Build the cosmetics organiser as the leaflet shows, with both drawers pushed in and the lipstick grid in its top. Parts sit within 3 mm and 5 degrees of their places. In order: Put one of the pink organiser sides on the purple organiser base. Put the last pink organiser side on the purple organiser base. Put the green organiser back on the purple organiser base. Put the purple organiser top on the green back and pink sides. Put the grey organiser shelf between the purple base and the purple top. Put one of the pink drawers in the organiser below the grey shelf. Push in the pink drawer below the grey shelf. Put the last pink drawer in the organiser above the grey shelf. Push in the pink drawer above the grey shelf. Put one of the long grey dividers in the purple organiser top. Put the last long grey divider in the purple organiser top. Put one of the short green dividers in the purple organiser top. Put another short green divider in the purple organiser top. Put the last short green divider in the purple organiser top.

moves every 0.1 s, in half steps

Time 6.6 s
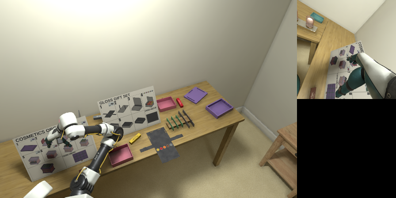C544 R373737407500600500400500501096t515488623i521606624m504606625r487607622l472604602e444748435

R503450494e459474533
R514432494500500506500e507450507
R530416493500500508500e571422469
R537416491501500510500e569428470
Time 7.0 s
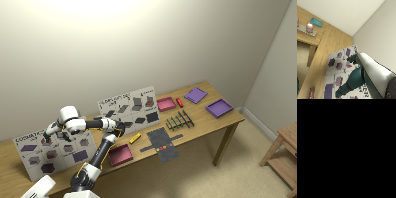C544 R375725407496600500400496501096t515488623i521606624m504606625r487607622l472604602e448737435

R534422491501500510500e534450491
R528428494499500510500e518462504
R524436496500500508500e506470511
R524436496500500508500e503470514
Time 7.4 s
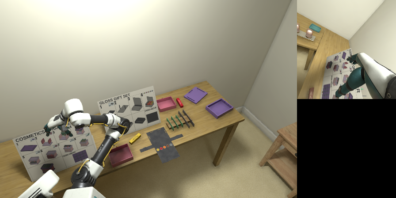C544 R382709407489599500401489501096t515488623i521606624m504606625r487607622l472604602e456726433

R525436494501500507500e508466508
R528432494501500507500e517460503
R528432494500500508500e514460506
R525438494499500507500e506468508
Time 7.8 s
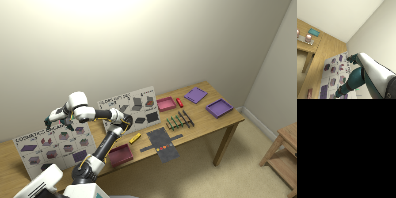C544 R388697407483599500401483501096t515488623i521606624m504606625r487607622l472604602e460717433

R521442496500500506500e503470508
R523438497500500506500e513462504
R523438494500500506500e510462504
R521442493500500506500e499468513
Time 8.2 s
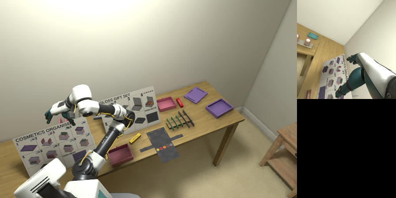C544 R392685407479598500402479501096t515488623i521606624m504606625r487607622l472604602e464709432

R520440494501500507500e504464507
R518442496501500507500e507464504
R518448496e494470511
R517444494499500504500e500466508
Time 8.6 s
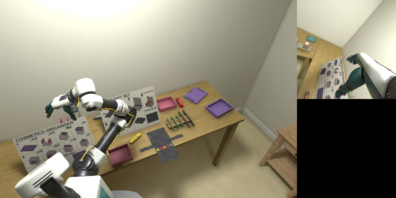C544 R396676407475597500403475501096t515488623i521606624m504606625r487607622l472604602e467702433

R516442496500500506500e503464506
R516444496e503464506
R514448494501500504500e489468514
R513446496e501464507
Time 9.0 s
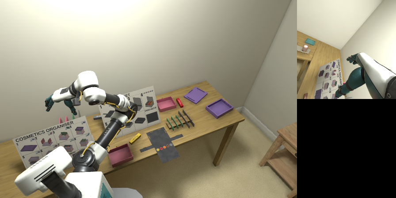C544 R400664407472596500404472501096t515488623i521606624m504606625r487607622l472604602e469694433

R511446494500500503500e499464507
R513444493500500503500e503462506
R511442494500500506500e497462508
R511444494e503462503
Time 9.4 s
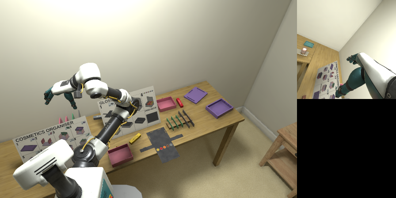C544 R402655407469595500405469501096t515488623i521606624m504606625r487607622l472604602e471685433

R510446496500500503500e501462504
R507450496e487466513
R506448494500500503500e490464510
R506448494e490464510
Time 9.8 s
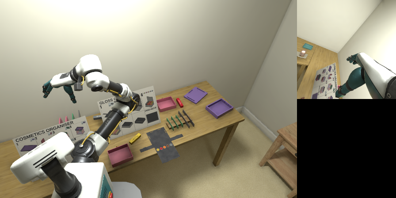C544 R405644407467594500406467501096t515488623i521606624m504606625r487607622l472604602e472677433

R507448496500500503500e490464510
R506448494e493464507
R504448493e499460504
R504448493501500501500e494460506
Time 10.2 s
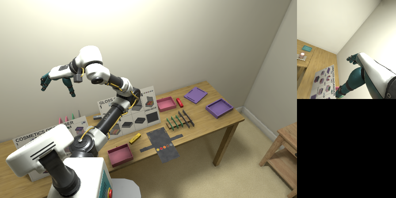C544 R406634407466594500406466501096t515488623i521606624m504606625r487607622l472604602e474668433

R503448494e484462513
R501452496e469468520
R499456496e442472533
R499464496e412480540
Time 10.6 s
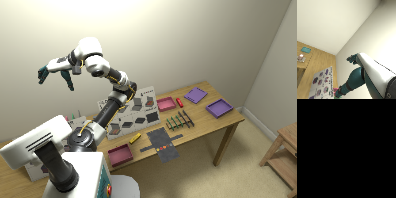C544 R407626407465594500406465501096t515488623i521606624m504606625r487607622l472604602e469660436

R497470494500500500500e436482527
R497478494e477486508
R500486494e500492500
Re500498500
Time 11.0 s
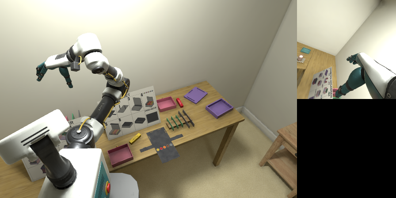C544 R407623407465594500406465501096t515488623i521606624m504606625r487607622l472604602e462657440

R500492494
Re496502501
hold
hold
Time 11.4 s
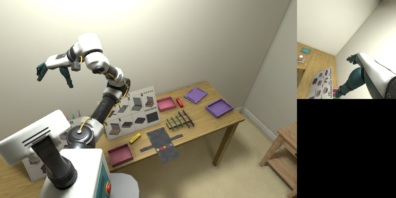C544 R408623407465594500406465501096t515488623i521606624m504606625r487607622l472604602e462657440

hold
hold
Ri501500500m501500500r500484501l500495502
Ri502500500r500456492l502471507
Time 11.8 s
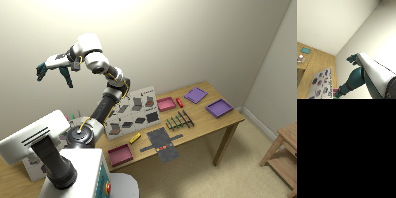C544 R407623407465594500406465501096t515488623i521606624m504606625r487602622l472603603e462657440

Ri502500500m502500500r502439465l506443491
Rr503454448l507443463
Rl504469455
Rr501497482l500493469
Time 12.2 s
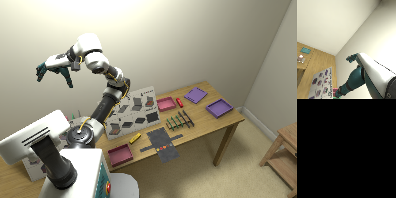C544 R407623407465594500406465501096t515488623i523606624m506606625r490539571l478538567e462657440

Rl500500490
Rr500501496l501501495
R497492494r500501496
R493490496500498500500l500500499
